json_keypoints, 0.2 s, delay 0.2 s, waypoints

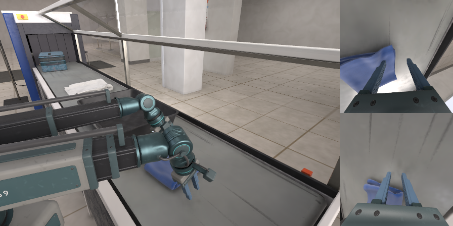R 320 -618 37, 26 -20 -94, -77 55 -33, 30. L 536 -537 53, 11 -47 -88, 76 -53 38, 60. Camera -139 -611 529, 90 13 -42, 13 -99 -1
{"right": {"points": [288.4, -594.7, 150.8, 338.9, -632.0, 45.6, 300.9, -604.5, 29.3]}, "left": {"points": [522.0, -480.8, 158.8, 565.8, -557.8, 68.6, 505.5, -515.4, 38.3]}}

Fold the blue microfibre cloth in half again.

{"right": {"points": [287.8, -594.1, 151.1, 338.3, -631.5, 45.9, 300.3, -604.1, 29.6]}, "left": {"points": [525.1, -475.3, 157.2, 557.6, -555.1, 66.4, 518.9, -503.3, 35.3]}}
